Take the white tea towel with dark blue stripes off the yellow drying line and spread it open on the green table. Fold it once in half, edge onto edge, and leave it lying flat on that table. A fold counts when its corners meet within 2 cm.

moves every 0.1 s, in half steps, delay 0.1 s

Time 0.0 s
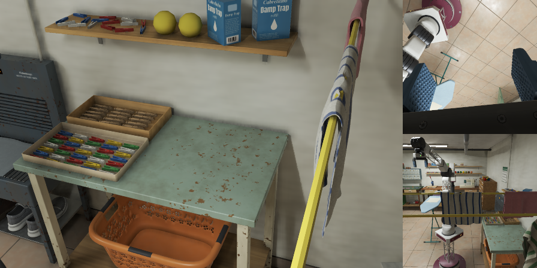C533 R441539351500600500541500409094e329560434

hold
R503506501499502503500
R510516504496506506500
R523536508493514514500
R536556513487522521500
R548578521480530526500
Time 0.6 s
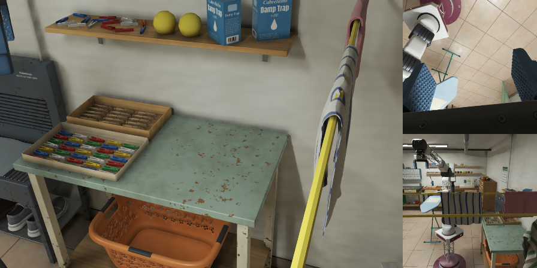C533 R446546353490599495532499405094e330560432

R554590529473532529497
R557594532465532530500
R557594537460532528497
R557592541457530522500
R554588545453526518497
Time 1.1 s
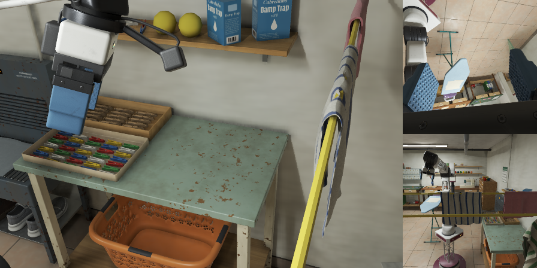C533 R460570362462588471506472404088e336560428

R553586547449520513500
R552584552447516509497
R553580554445514504500
R552576556445512499496
R549572560444506496500
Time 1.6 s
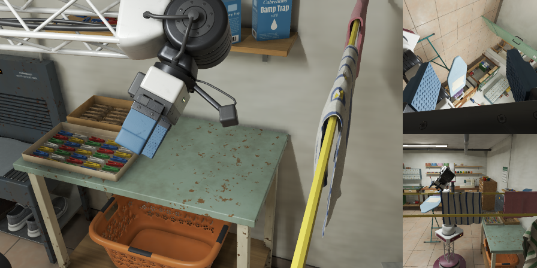C533 R474592375450563441496429429078e345560427

R548572562445502493495
R546568563445500488500
R547566565446496486495
R546560567447492483500
R547558569448488481495
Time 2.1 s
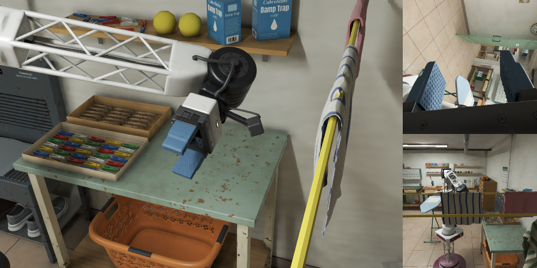C533 R487610393456531416487405472068e356562429

R546556572449484478500
R545554574452482475495
R544552577454480474500
R542550578456476473495
R542550578460474471500
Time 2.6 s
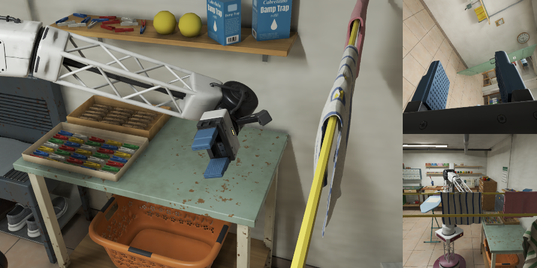C533 R499624413475498403465407511053e369565435

R544546579462472471495
R545542581463468470500
R546540583465466469496
R548540582468464470500
R551538580468462470496
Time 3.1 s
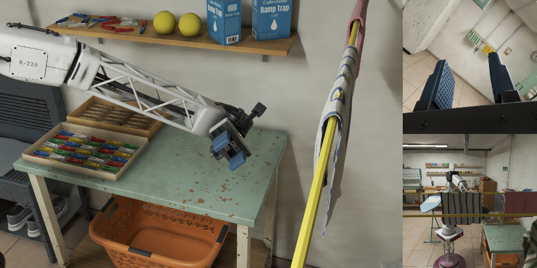C533 R511635434499469405436427524044e383570443

R558534580470460471500
R568532578472460470500
R584528569475458472500
R604526556477458471500
R620518532481464476500
